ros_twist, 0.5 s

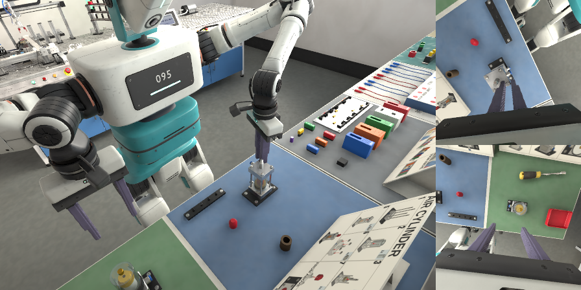R 304 -288 234, 0 0 -100, -8 -100 0, 71. L 362 161 135, 0 0 -100, -91 42 1, 16. Base. Camera 696 -318 684, -57 51 -65, 71 70 -7

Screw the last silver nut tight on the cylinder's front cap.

right_twist: {linear: {x: 0.000, y: 0.000, z: 0.000}, angular: {x: 0.00, y: 0.00, z: 0.00}}
right_gripper: {position: 0.071}
left_twist: {linear: {x: 0.002, y: 0.000, z: 0.000}, angular: {x: 0.00, y: 0.00, z: 0.01}}
left_gripper: {position: 0.004}
cmd_vel: {linear: {x: 0.000, y: 0.000}, angular: {z: 0.000}}
